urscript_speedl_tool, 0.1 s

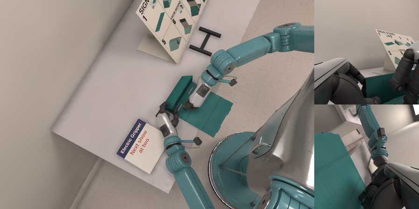R 47 958 323, -43 90 -1, -46 -23 -86, 0, tips 21 44 80, 17 48 125, 6 44 74. L -22 950 312, 19 58 79, 70 48 -52, 14, tips 21 -27 123, 15 -68 125, 6 -45 63. Base. Camera 973, -7 94 33, 100 8 0

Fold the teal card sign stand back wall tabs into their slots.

speedl(in_tool([0.000, 0.000, 0.000, 0.00, 0.00, 0.00]), a=5) # right
rq_move(255) # right
set_thumb([0.000, 0.000, 0.000]) # right
set_index([0.000, 0.000, 0.000]) # right
set_middle([0.000, 0.000, 0.000]) # right
speedl(in_tool([0.001, 0.017, 0.002, -0.02, -0.05, 0.03]), a=5) # left
rq_move(254) # left
set_thumb([0.000, 0.000, 0.000]) # left
set_index([0.000, 0.000, 0.000]) # left
set_middle([0.000, 0.000, 0.000]) # left
set_base([0.000, 0.000, 0.00])
